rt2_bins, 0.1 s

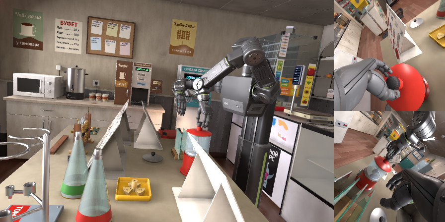R 431 -80 273, 8 20 -98, 26 94 21, 30, tips 13 18 104, 18 61 106, 4 60 105, -10 61 102, -23 62 92. L 438 146 271, 1 -21 -98, 3 -98 21, 43, tips 13 -12 105, 20 -67 105, 5 -68 105, -8 -34 55, -18 -33 49. Base. Camera 1070 1095 508, -41 -90 -17, -91 40 11

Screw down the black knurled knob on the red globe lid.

0 128 128 128 128 128 128 160 128 128 128 128 128 128 128 128 128 128 128 128 128 128 128 128 128 128 128 128 128 141 128 125 128 128 131 128 128 131 128 128 128 128 129 129 129 128 128 128
